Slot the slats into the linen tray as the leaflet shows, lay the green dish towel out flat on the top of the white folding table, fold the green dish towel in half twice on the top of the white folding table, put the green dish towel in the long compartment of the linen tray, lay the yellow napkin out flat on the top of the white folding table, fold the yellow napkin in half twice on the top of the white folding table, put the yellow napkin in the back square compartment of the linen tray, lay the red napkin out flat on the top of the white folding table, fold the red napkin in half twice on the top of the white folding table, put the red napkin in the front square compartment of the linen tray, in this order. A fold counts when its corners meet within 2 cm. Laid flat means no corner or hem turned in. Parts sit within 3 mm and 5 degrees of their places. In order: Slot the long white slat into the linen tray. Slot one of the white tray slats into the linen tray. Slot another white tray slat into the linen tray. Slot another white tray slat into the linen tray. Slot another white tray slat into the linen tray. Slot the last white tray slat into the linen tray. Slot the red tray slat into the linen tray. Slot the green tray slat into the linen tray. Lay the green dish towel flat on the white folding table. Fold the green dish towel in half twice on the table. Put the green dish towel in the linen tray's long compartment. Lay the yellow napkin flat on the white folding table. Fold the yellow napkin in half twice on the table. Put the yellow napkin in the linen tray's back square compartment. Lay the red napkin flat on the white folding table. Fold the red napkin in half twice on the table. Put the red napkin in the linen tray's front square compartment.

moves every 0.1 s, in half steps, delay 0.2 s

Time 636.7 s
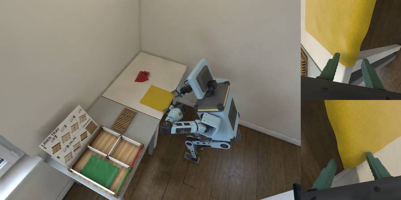C550 R573850565441576527431435531068e645809617 L546849500433568530562574472051e540796421

L490498506
L495500503
R500500500
hold
hold
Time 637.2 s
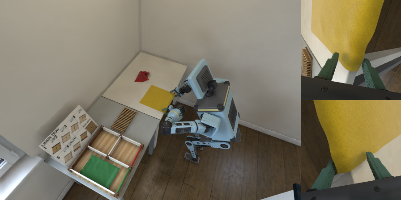C550 R571850566439574528432433530065e644810617 L544849501430564531558577473051e540797422

hold
hold
R500494500500500500495 L500494500
R502488499500500500487 L500490500500500500494
R505486497 L502488499
R507488496500500500491 L503490498500500500495
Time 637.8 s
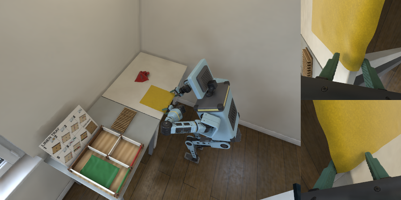C550 R571849566439574528432433530052e644809617 L544848501430564531558577473042e540796422

R507488496 L505492497
R507488496500500500491e499488503 L505492497500500500495
R508490498 L505490497
R506490499500500500492 L505490497500500500495
R503490498 L503490498
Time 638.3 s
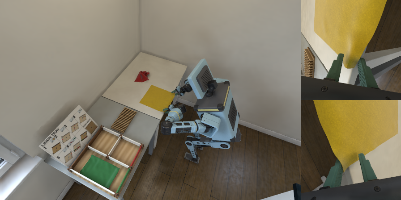C550 R573846565439574528432433530034e644807617 L545845501430564531558577473032e540795421

R501490497 L502492499
hold
R500498500 L500498500
hold
hold
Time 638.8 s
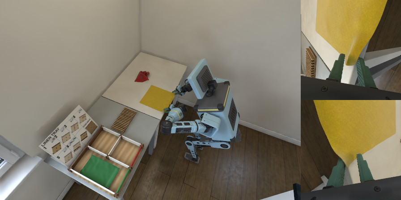C550 R574844565439574528432433530026e644806617 L546843500430564531558577473027e540794421

hold
R500500500500500500493 L503504501504500507504
R500500500500500500485 L504510500509500516509e497512515
R502500499 L503512498509500520500
R503500498500500500496 L503510498509500520503e499500526
R503500498 L504510500508500518500e501454553
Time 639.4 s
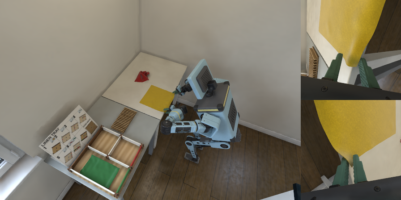C550 R574844565439574528432433530011e644807617 L546845500424556534551583477036e540796424

R504504500500500500495 L505512501508500518505e508408593
R503504501 L503512501509500520500e523396623
R503504501 L499510498508498521500e537420627
Re501496502 L495506499508498521500e537452608
L493504500508498518500e532478583
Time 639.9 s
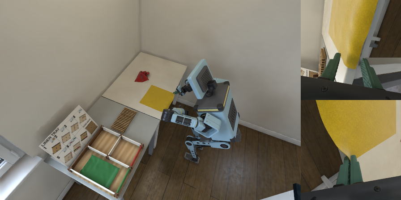C550 R575844564439574528432433530002e644807617 L547848500415537538533593485044e544777449

L494502501
L498504501501500502500
hold
L502500499
hold
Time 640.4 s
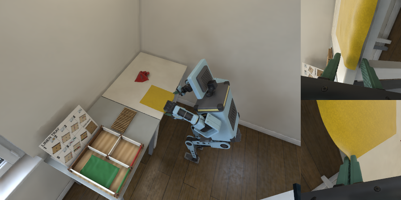C550 R575844564439574528432433530002e644806617 L546848500412528539525596489044e548774460

hold
L498496501
L497492502500500500496e505488501
L500490500502500503500
L502488499502500508494
L501488497
